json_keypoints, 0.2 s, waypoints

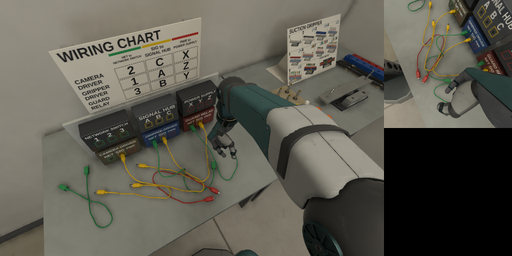R 216 446 157, 21 -63 -75, -32 68 -66, 15, tips 15 26 124, 15 69 125, 6 43 74. Base. Head 63 53. Camera -26 239 692, 28 54 -80, 89 -45 0
{"arm": {"points": [190.7, 520.8, 247.0, 221.3, 433.7, 168.4, 209.9, 457.6, 145.3], "thumb": [15.4, 25.7, 123.9], "index": [14.8, 68.5, 125.2], "middle": [6.1, 43.1, 73.8]}, "base": [0.0, 0.0, 0.000], "head": [1.099, 0.921]}

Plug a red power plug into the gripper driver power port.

{"arm": {"points": [176.7, 517.5, 240.4, 216.5, 431.6, 164.7, 201.4, 452.1, 141.4], "thumb": [15.3, 25.8, 123.9], "index": [14.7, 68.1, 125.1], "middle": [5.9, 42.7, 73.5]}, "base": [0.0, 0.0, 0.001]}
